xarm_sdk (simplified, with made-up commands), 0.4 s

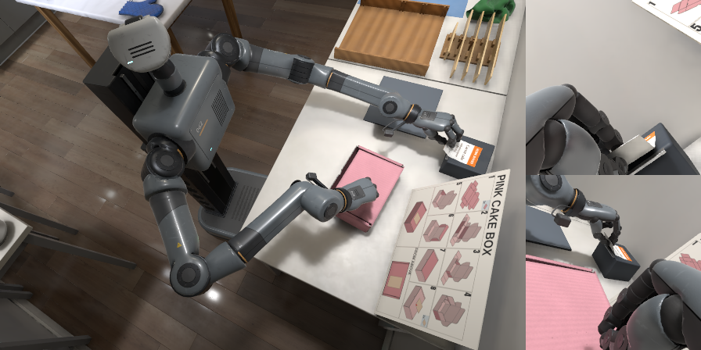R 609 -69 928, 13 25 -96, 77 58 26, 0, tips 17 42 123, 24 51 124, 6 49 123, -14 43 57. L 840 185 899, 69 -15 -71, -70 16 -70, 0, tips 17 -40 122, 24 -53 124, 6 -55 123, -13 -41 61. Base. Camera 563 -433 1768, -28 37 -89, 93 32 -17
right.set_servo_cartesian([608.5, -68.6, 928.4, 165.0, -6.5, 128.7])
right.set_gripper_position(0)
right.move_thumb(16.5, 41.7, 122.7)
right.move_index(23.9, 51.3, 124.3)
right.move_middle(5.6, 48.9, 123.4)
right.move_ring(-13.6, 42.9, 56.6)
left.set_servo_cartesian([840.4, 185.2, 899.0, -135.5, 0.1, -102.4])
left.set_gripper_position(0)
left.move_thumb(16.9, -39.9, 122.2)
left.move_index(24.1, -53.2, 123.7)
left.move_middle(5.6, -54.7, 123.1)
left.move_ring(-13.3, -41.4, 60.7)
base.move(0.0, 0.0, 0.0)

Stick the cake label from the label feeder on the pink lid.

right.set_servo_cartesian([625.0, -103.8, 941.9, 160.1, -0.2, 145.2])
right.set_gripper_position(2)
right.move_thumb(17.9, 53.2, 118.5)
right.move_index(22.9, 44.7, 121.5)
right.move_middle(5.6, 45.0, 121.3)
right.move_ring(-13.5, 43.0, 56.6)
left.set_servo_cartesian([834.2, 190.2, 961.9, -135.9, 0.1, -102.0])
left.move_thumb(18.1, -49.2, 119.2)
left.move_index(24.0, -47.0, 121.8)
left.move_middle(5.6, -50.4, 121.1)
left.move_ring(-13.4, -41.7, 58.2)
base.move(-0.1, 0.0, 0.0)
